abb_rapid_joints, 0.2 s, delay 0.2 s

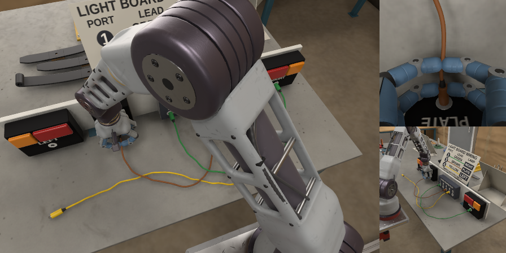R joints -35 36 106 -3 35 -51, 748 310 32, 6 0 -100, 3 100 0, 0, tips 19 -7 130, 18 6 129, -18 12 129, -18 -12 129. Torso joints 405. Base. Camera 332 238 739, 48 -19 -86, -33 -94 2
MoveAbsJ [-34.5,36.0,105.9,-3.2,35.3,-51.2], vmax, fine, tool0;
g_MoveTo 0.0;
Set_thumb [19.0,-7.5,129.6];
Set_index [18.4,6.2,129.5];
Set_middle [-18.4,11.7,128.7];
Set_ring [-18.4,-12.3,128.9];
Set_torso [404.9];
Set_base [0.0,0.0,0.0];

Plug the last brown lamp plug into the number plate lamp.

MoveAbsJ [-34.5,36.0,105.9,-3.0,35.5,-51.3], vmax, fine, tool0;
g_MoveTo 11.6;
Set_thumb [18.6,-17.1,130.1];
Set_index [18.4,16.1,130.0];
Set_middle [-18.4,16.8,129.8];
Set_ring [-18.4,-16.9,130.0];
Set_base [-0.1,0.0,0.0];
